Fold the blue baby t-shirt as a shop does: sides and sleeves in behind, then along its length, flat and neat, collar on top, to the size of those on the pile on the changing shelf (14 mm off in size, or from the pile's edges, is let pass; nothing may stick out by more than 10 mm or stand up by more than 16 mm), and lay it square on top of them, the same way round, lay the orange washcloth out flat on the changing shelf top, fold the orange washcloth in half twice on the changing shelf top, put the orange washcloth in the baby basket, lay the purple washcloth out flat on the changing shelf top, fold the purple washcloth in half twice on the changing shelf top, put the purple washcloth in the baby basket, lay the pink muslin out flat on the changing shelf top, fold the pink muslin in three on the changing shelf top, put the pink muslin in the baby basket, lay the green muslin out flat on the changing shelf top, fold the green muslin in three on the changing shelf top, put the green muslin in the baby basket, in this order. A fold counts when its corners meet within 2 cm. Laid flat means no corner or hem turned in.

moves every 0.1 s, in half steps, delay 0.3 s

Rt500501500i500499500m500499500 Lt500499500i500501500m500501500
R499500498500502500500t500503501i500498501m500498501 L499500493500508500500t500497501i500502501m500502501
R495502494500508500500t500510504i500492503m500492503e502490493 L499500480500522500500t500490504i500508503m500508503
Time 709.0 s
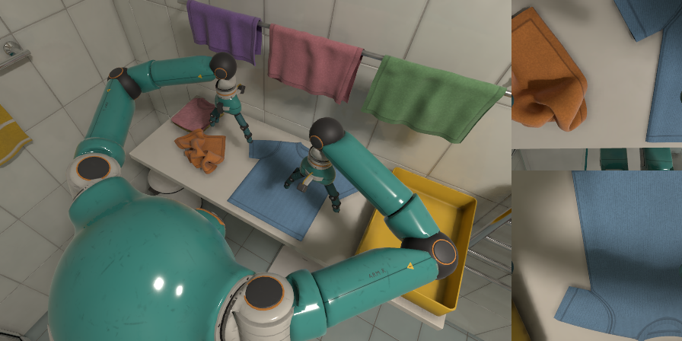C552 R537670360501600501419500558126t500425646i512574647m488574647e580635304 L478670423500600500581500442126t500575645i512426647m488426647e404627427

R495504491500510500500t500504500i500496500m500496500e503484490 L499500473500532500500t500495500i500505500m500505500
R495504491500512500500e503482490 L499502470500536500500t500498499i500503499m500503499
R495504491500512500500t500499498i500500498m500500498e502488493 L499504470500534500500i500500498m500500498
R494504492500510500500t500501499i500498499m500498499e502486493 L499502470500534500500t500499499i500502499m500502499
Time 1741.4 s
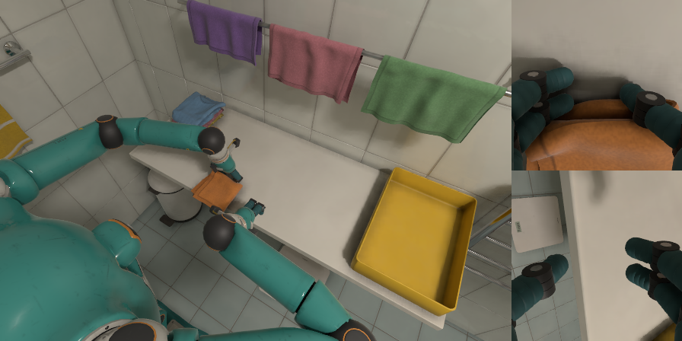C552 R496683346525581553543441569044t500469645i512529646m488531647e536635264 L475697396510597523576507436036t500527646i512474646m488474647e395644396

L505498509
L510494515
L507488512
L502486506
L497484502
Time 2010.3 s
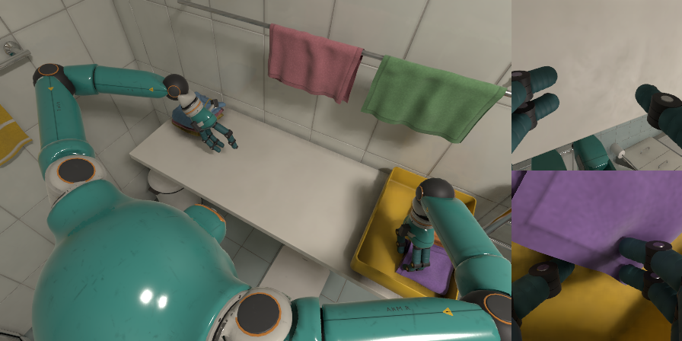C552 R600695324503597475510475404034t500474646i512525646m488525646e582615270 L474673408553582480570444456060t500539645i512462647m488463647e370612409

R507502505504520499500t500496500i500506500m500505500
R505502503504520499500m500504500
R504500505506518501500t500496500i500507500m500505500
R505500503504514502500i500506500m500504500
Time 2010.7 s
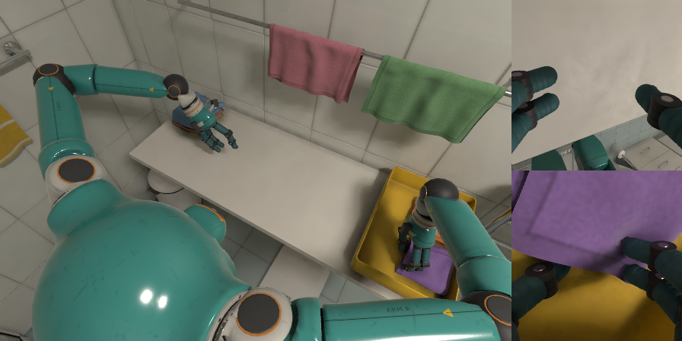C552 R601695325500597478498478403042t500470646i512529646m488530646e582615269 L474673408553582480570444456060t500539645i512462647m488463647e370612409

R505502503503510500500t500496500i500508500m500505500
R504502505503508500500m500504500
R504500505504508499500t500495500i500507500m500505500
R502500503504508499500
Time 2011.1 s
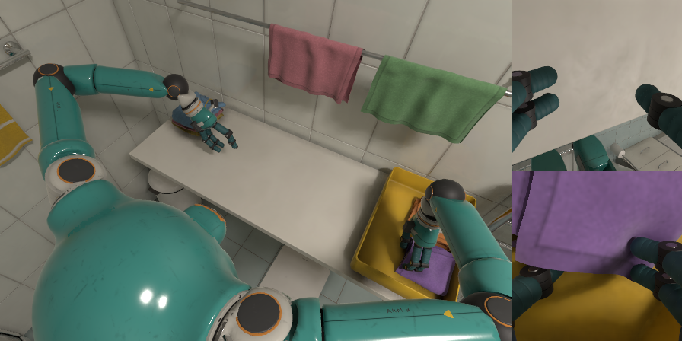C552 R602695326498598481488480403052t500466646i512535646m488536646e582616269 L474673408553582480570444456060t500539645i512462647m488463647e370612409

R502500503502508499500t500495500i500507501m500505500
R504500505502508499500t500497500
R504500505504508499500t500496500i500506500m500504500
R504502505504508499500
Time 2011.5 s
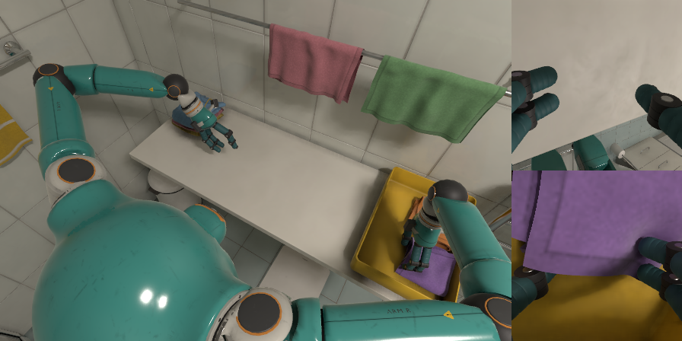C552 R603695326497598483482483403061t500462646i512540646m488540646e582616269 L474673408553582480570444456060t500539645i512462647m488463647e370612409

R504502505503506500500t500495500i500506500m500504500
R504500505503506500500
R504500505t500495500i500506500m500504500
R502500503502504499500
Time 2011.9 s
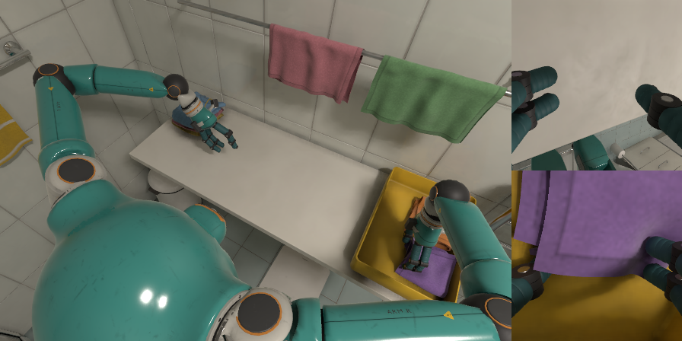C552 R603695327497599485477485404070t500458646i512545646m488545646e582616269 L474673408553582480570444456060t500539645i512462647m488463647e370612409

R504502505502506499500t500496500i500506500m500504500
R504500505503506500500
R504500505503504500500m500501500
Ri500502500
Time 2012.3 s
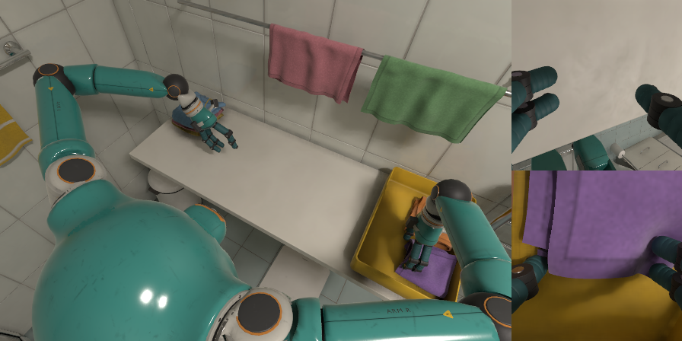C552 R604695328497599486473486405080t500453646i512550646m488550646e582616269 L474673408553582480570444456060t500539645i512462647m488463647e370612409

R500502500502502499500t500501500
Rt500505500i500496501m500496501
R500502500500500500500t500510500i500492501m500492501
Rt500511499i500491500m500490500
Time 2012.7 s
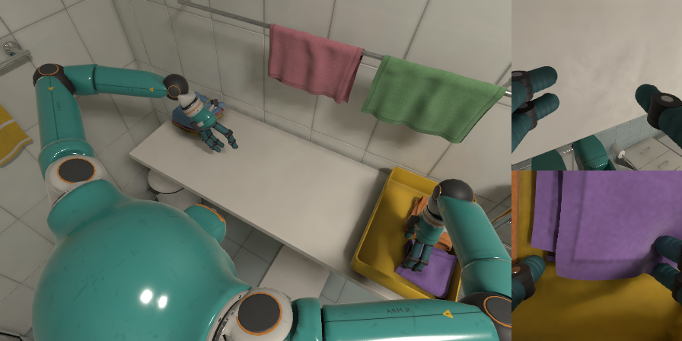C552 R605695329496599488471487405084t500451646i512553647m488552646e582616269 L474673408553582480570444456060t500539645i512462647m488463647e370612409

Rt500508499m500492500
Ri500495500
Rt500505500i500493500m500493500
Rt500503500
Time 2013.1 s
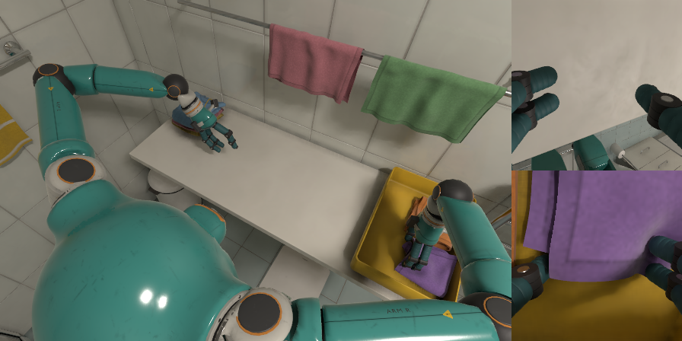C552 R605695329496599487471487405066t500462645i512545647m488544647e582616269 L474673408553582480570444456060t500539645i512462647m488463647e370612409

hold
Rt500501500i500496500m500496500
hold
Rt500499500i500498500m500499500
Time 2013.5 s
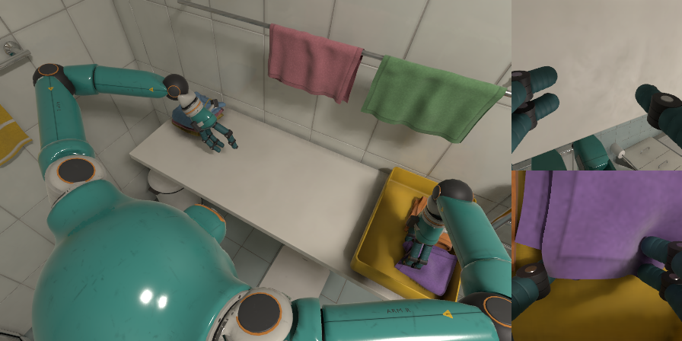C552 R605695329496599487471487405056t500466645i512540647m488538647e582616269 L474673408553582480570444456060t500539645i512462647m488463647e370612409

R501500502502502499500t500498501i500497500m500499500
R502502503502504499500t500489501i500505500m500506500
R504502502t500487500m500507500
R504502502501504502500t500491500i500506500m500507500
R503502500501504502500t500490500i500512500m500513500
R501502502i500513500m500513500
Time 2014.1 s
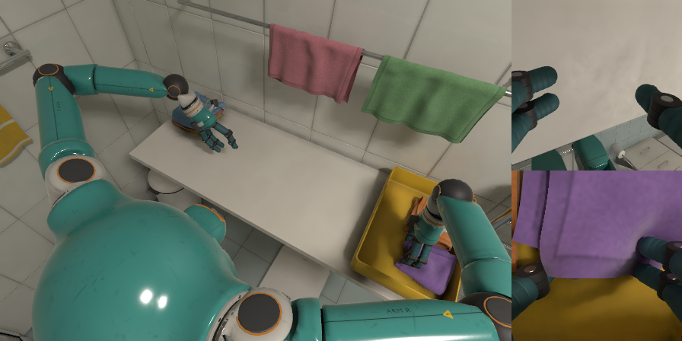C552 R605694329497599488469487406060t500462646i512540647m488539647e582616269 L474673408553582480570444456060t500539645i512462647m488463647e370612409

Ri500511499m500511499
Ri500507499m500507499
Rm500503499
Ri500502500
